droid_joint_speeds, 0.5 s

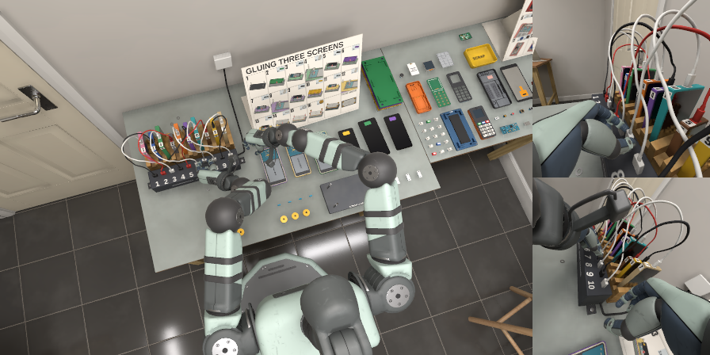R joints 115 12 43 78 14 -18 -45, 595 0 115, -12 13 -98, 74 67 0, 12, tips 13 22 105, 13 57 105, 5 37 62, -8 34 55. L joints 111 -13 29 89 74 17 120, 606 167 93, 81 0 -59, 0 -100 0, 4, tips 12 -28 105, 14 -51 106, 6 -38 52, -8 -36 47. Torso joints 696. Base. Camera 198 94 1253, 25 -9 -96, -28 -96 2

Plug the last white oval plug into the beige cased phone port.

[0.00, 0.00, 0.00, 0.00, 0.00, 0.00, 0.00, 0.85, 0.000, 0.000, 0.000, 0.000, 0.000, 0.000, 0.000, 0.000, 0.000, 0.000, 0.000, 0.000, -0.01, -0.01, 0.00, -0.01, 0.00, 0.00, 0.01, 1.00, 0.000, 0.000, 0.000, 0.000, 0.000, 0.000, 0.000, 0.000, 0.000, 0.000, 0.000, 0.000, 0.000, 0.000, 0.000, 0.000]
